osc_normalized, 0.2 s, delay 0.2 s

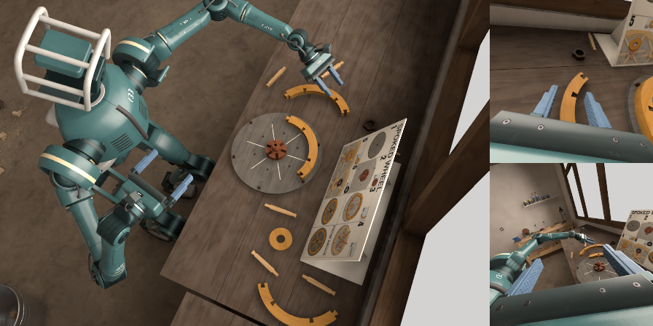R 390 -126 1144, 22 97 -7, 97 -22 -9, 110. L 651 442 859, 75 -28 -60, -35 -94 0, 50. Base. Camera 856 -411 2081, -28 35 -90, 91 41 -12

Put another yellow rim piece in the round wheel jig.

[0.000, 0.000, 0.000, 0.000, 0.000, 0.000, -1.00, 0.001, -0.005, -0.099, 0.000, 0.000, 0.000, 0.10, 0.000, 0.000, 0.000]
